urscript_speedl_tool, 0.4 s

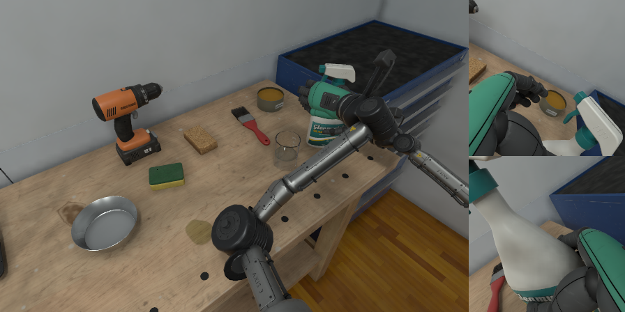R 272 530 687, -91 34 23, 19 -13 97, 66, tips 15 12 125, 21 99 126, 4 86 126, -13 87 122, -27 91 108. L 228 375 619, 37 42 83, 91 2 -41, 88, tips 15 5 124, 21 -98 125, 4 -99 125, -12 -99 122, -28 -99 105. Camera 615, -1 70 72, 100 2 0

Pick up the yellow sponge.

speedl(in_tool([-0.001, 0.000, -0.109, 0.00, 0.00, 0.00]), a=5) # right
rq_move(0) # right
set_thumb([0.000, -0.046, -0.004]) # right
set_index([0.000, 0.011, -0.005]) # right
set_middle([0.000, 0.035, -0.002]) # right
set_ring([0.000, 0.032, 0.001]) # right
set_little([0.000, 0.015, -0.007]) # right
speedl(in_tool([-0.108, -0.161, -0.093, -0.27, -0.49, 0.36]), a=5) # left
rq_move(17) # left
set_thumb([0.001, 0.003, 0.000]) # left
set_index([0.000, -0.002, 0.000]) # left
set_middle([0.000, 0.000, 0.000]) # left
set_ring([0.000, 0.000, 0.000]) # left
set_little([0.000, 0.000, 0.000]) # left
